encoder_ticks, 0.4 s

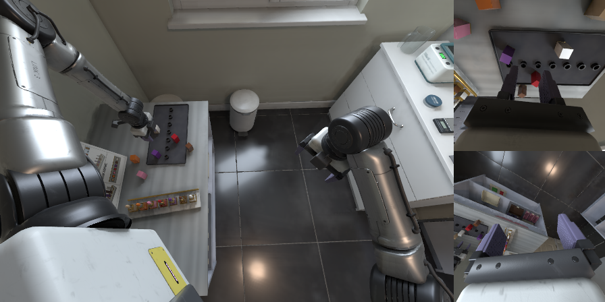R joints 63 8 -60 95 62 -115 73, 492 18 382, 0 0 -100, 0 -100 0, 94. L joints -50 104 -25 108 63 -17 -6, 196 566 128, 0 0 -100, 74 68 0, 40. Torso joints 519. Base. Camera 198 45 855, 26 30 -92, 76 -65 0
2760,2142,1366,3132,2758,736,2882,94,1484,3234,1768,3272,2763,1858,1982,40,519,0,0,2048

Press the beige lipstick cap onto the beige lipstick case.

2760,2142,1365,3131,2758,737,2882,94,1560,3196,1720,3116,3218,1839,1421,40,520,0,0,2048
